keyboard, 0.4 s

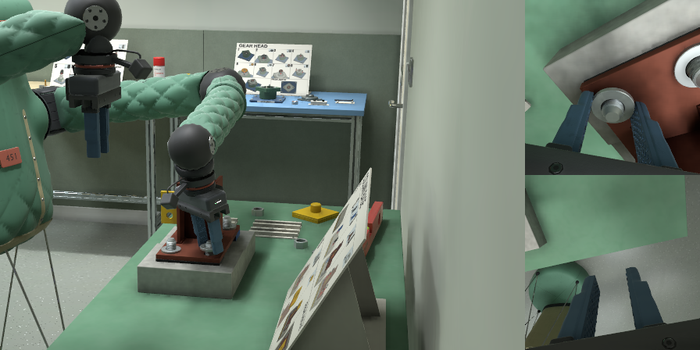R -262 266 1222, 0 100 0, -15 0 -99, 28. L -97 510 1455, 16 98 14, -64 0 77, 39. Camera 602, 0 24 97, 100 -2 0

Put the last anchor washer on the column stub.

L> f3 s1 z14
